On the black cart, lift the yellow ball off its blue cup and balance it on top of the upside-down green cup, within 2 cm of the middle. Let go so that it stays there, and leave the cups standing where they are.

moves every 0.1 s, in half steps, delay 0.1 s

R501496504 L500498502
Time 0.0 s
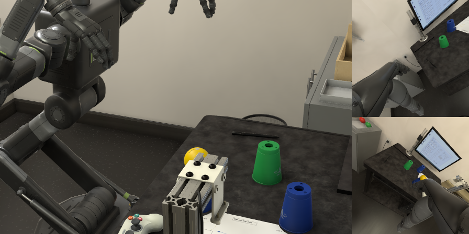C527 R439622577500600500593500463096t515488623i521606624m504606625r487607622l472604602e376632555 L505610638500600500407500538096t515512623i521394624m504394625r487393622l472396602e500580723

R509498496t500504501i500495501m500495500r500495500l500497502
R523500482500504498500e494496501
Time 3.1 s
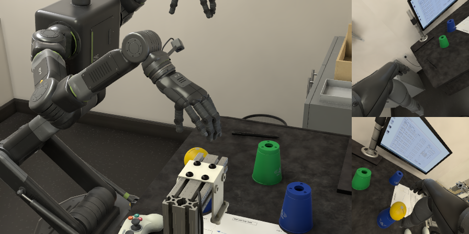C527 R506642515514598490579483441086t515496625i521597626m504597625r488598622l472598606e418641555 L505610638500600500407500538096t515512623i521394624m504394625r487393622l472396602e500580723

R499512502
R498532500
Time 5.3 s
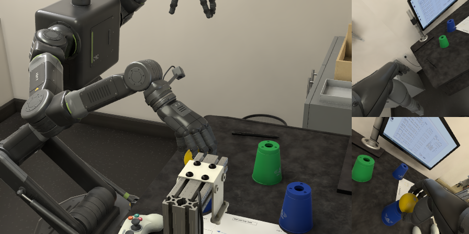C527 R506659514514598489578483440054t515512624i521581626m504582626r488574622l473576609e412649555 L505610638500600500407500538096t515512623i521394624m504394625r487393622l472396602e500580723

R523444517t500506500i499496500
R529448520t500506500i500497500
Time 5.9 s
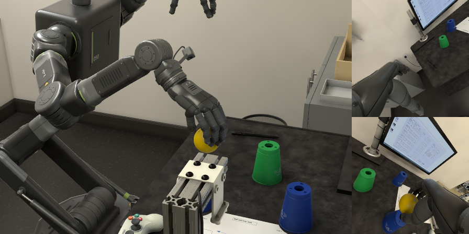C527 R512648518513598489578483440054t515511624i521580625m504581625r488574622l473576609e421644556 L506610638500600500407500538096t515512623i521394624m504394625r487393622l472396602e500580723

hold
Rt501512499i500495500
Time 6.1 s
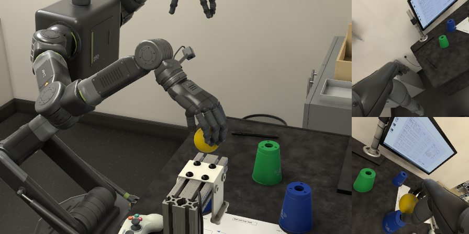C527 R512648518514598489578483440054t515511624i521580625m504581625r488574622l473576609e421644556 L505610638500600500407500538096t515512623i521394624m504394625r487393622l472396602e500580723

R503496505
R515494513
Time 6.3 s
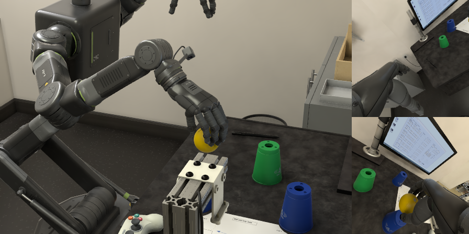C527 R512648518514598489578483440054t515511624i521580625m504581625r488574622l473576609e421644556 L505610638500600500407500538096t515512623i521394624m504394625r487393622l472396602e500580723

R534492523t500511499
R556490536t500510499
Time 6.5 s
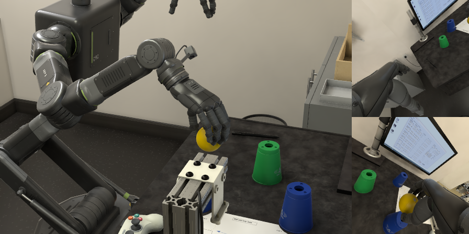C527 R514648519514598489578483440054t515511624i521580625m504581625r488574622l473576609e422644556 L505610638500600500407500538096t515512623i521394624m504394625r487393622l472396602e500580723

R575488548
R590488559
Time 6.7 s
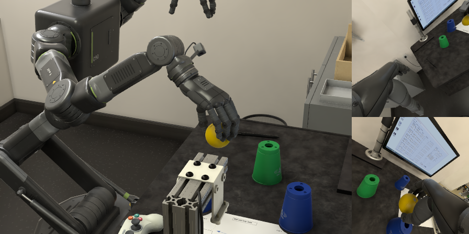C527 R521647523513599489578483440054t515511624i521580625m504581625r488574622l473576609e427643558 L505610638500600500407500538096t515512623i521394624m504394625r487393622l472396602e500580723

R599490563i499496500
R599498563e578472545
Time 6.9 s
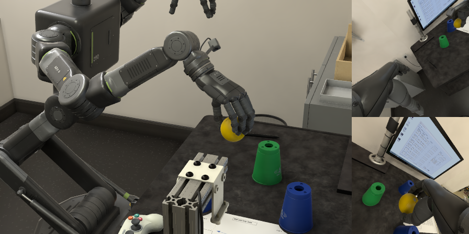C527 R531646529513599489578483440054t515511624i521580625m504581625r488574622l473576609e435641561 L506610638500600500407500538096t515512623i521394624m504394625r487393622l472396602e500580723

R594508560e571474549
R576522550500500498500e552482539
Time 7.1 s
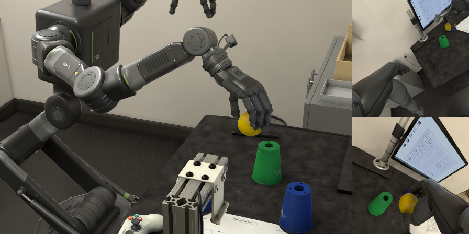C527 R541647535513599489579483440054t515511624i521580626m504581625r488574622l473576609e444638566 L506610638500600500407500538096t515512623i521394624m504394625r487393622l472396602e500580723

R556536538e536496529
R530542522
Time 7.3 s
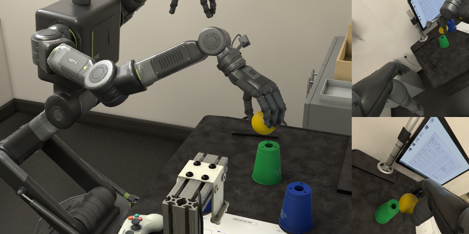C527 R549650540513599489579483441054t515511624i521580626m504581625r488574622l473576609e450636571 L506610638500600500407500538096t515512623i521394624m504394625r487393622l472396602e500580723

R515540513
R503532505
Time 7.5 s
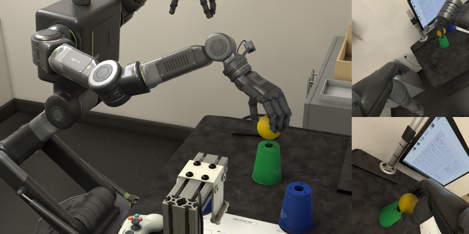C527 R552655542514598489578483440054t515511624i521580626m504581625r488574622l473576609e452637572 L505610638500600500407500538096t515512623i521394624m504394625r487393622l472396602e500580723

R499522504
R499512502
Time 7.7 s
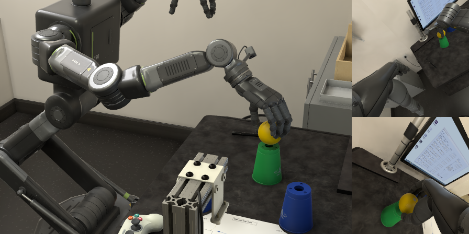C527 R552658542514598489578483440054t515511624i521580626m504581625r488574622l473576609e452639572 L505610638500600500407500538096t515512623i521394624m504394625r487393622l472396602e500580723

R499508502500498500500
hold
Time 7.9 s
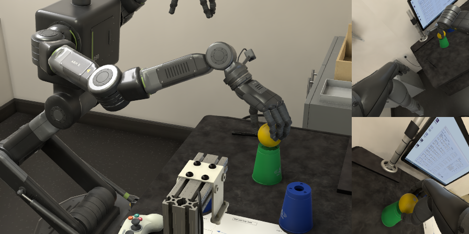C527 R552659542514598489578482441054t515511624i521580626m504581625r488574622l473576609e451640572 L505610638500600500407500538096t515512623i521394624m504394625r487393622l472396602e500580723

hold
hold
Rt500508500m500496500
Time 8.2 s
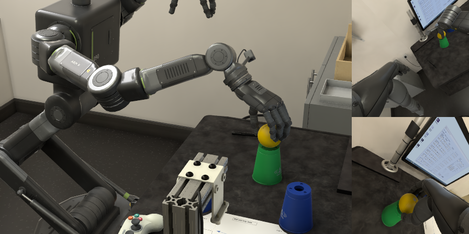C527 R552660542514598489579482441054t515511624i521580626m504581625r488574622l473576609e451640572 L505610638500600500407500538096t515512623i521394624m504394625r487393622l472396602e500580723

Rt500503500i500499500m500499500
Rt500499500i500501500m500501500r500501500l500501500
Rt500499500i500502500m500501500r500502500l500502500
Rt500498500i500502500m500502500r500503500l500503500
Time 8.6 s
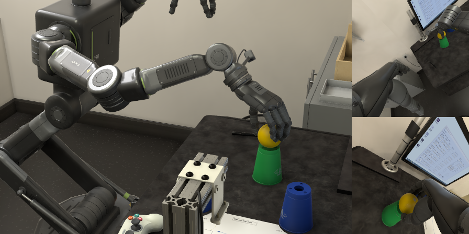C527 R552660542514598489579483441056t515510624i521581626m504582626r488574622l473577609e451640572 L505610638500600500407500538096t515512623i521394624m504394625r487393622l472396602e500580723

Rt500498500i500503500m500503500r500503500l500503500
Rt500495500i500505500m500506500r500507500l500507500
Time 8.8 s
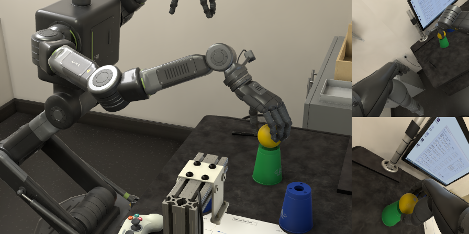C527 R552660542514598489579483441058t515509624i521582626m504583626r488576622l473578609e451640572 L505610638500600500407500538096t515512623i521394624m504394625r487393622l472396602e500580723

Rt500491500i500510500m500510500r500517500l500513499
hold
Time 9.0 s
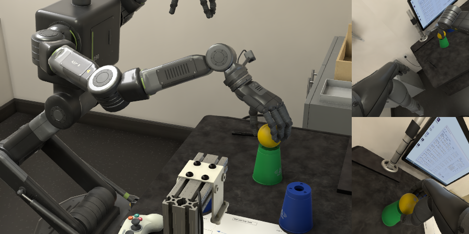C527 R552660542514598489579483441063t515507624i521585626m504585626r488579622l472582610e451640572 L505610638500600500407500538096t515512623i521394624m504394625r487393622l472396602e500580723

Rt500496500
R499494502t500498500i500503500m500502500r500504500l500504498
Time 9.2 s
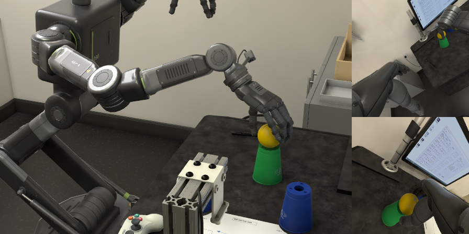C527 R552660542514598489579483441076t515501624i521592626m504592626r488591622l472592608e451640572 L505610638500600500407500538096t515512623i521394624m504394625r487393622l472396602e500580723

R499482502t500493500i500507500m500507500r500507500l500508496
R499464502t500491500i500509500m500509500r500509500l499510495
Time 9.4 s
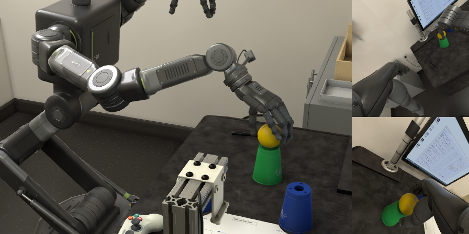C527 R552660542514598489579483441079t515500624i521594626m504593626r488594622l473592608e451640572 L505610638500600500407500538096t515512623i521394624m504394625r487393622l472396602e500580723

R499442504l499509496
R497426505
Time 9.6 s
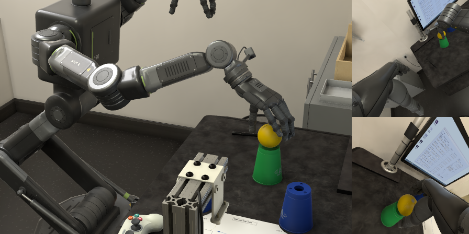C527 R552657542514598489579482441091t515493624i521600626m504599626r488600622l473596607e452638572 L505610638500600500407500538096t515512623i521394624m504394625r487393622l472396602e500580723

R488408509
R477402518
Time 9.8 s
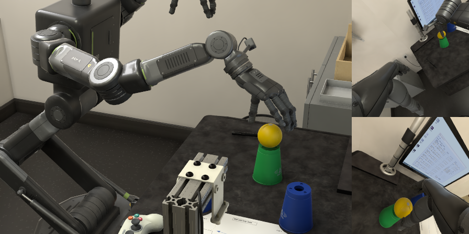C527 R552650542514598490579483441096t515491624i521602625m504602626r488603622l472601604e453634573 L505610638500600500407500538096t515512623i521394624m504394625r487393622l472396602e500580723

R467418526
R460444530
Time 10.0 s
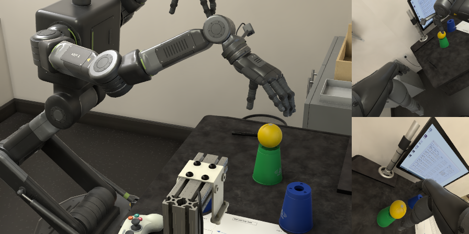C527 R550640543514598489579482441096t515491624i521602625m504602626r488603622l472602604e453629573 L506610638500600500407500538096t515512623i521394624m504394625r487393622l472396602e500580723

R465470527
R474482521
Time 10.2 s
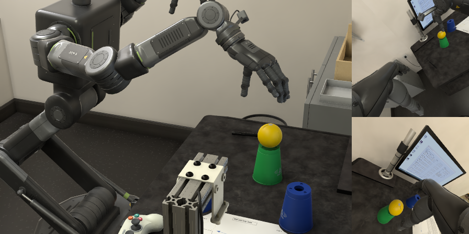C527 R546634546514598489579482441096t515491624i521602625m504602626r488603622l472602604e451627571 L505610638500600500407500538096t515512623i521394624m504394625r487393622l472396602e500580723

R487492513
hold
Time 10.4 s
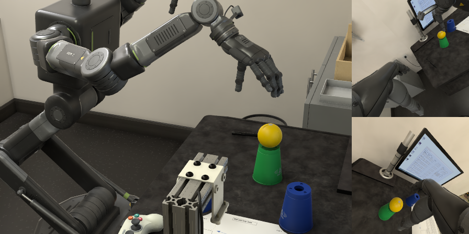C527 R544632548514598489579482441096t515491624i521602625m504602626r488603622l472602604e449628570 L505610638500600500407500538096t515512623i521394624m504394625r487393622l472396602e500580723

hold
R499496502
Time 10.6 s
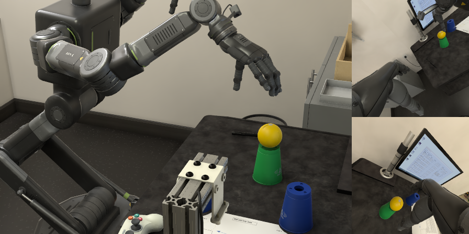C527 R543632548514598489579482441096t515491624i521602625m504602626r488603622l472602604e448628570 L505610638500600500407500538096t515512623i521394624m504394625r487393622l472396602e500580723

hold
hold
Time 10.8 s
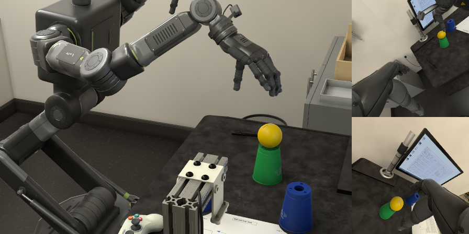C527 R543632549514598489579483441096t515491624i521602625m504602626r488603622l472602604e448628570 L506610638500600500407500538096t515512623i521394624m504394625r487393622l472396602e500580723

hold
hold
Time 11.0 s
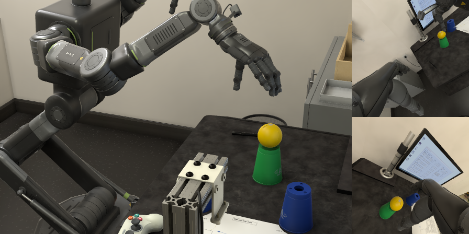C527 R543632548514598489579483441096t515491624i521602625m504602626r488603622l472602604e448628570 L505610638500600500407500538096t515512623i521394624m504394625r487393622l472396602e500580723

hold
hold
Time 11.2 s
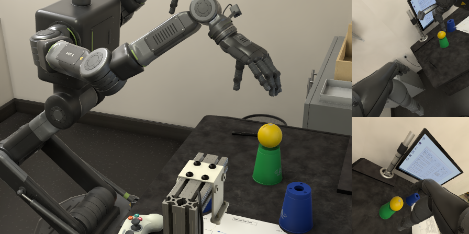C527 R543632548514598489579483441096t515491624i521602625m504602626r488603622l472602604e448628570 L505610638500600500407500538096t515512623i521394624m504394625r487393622l472396602e500580723

done
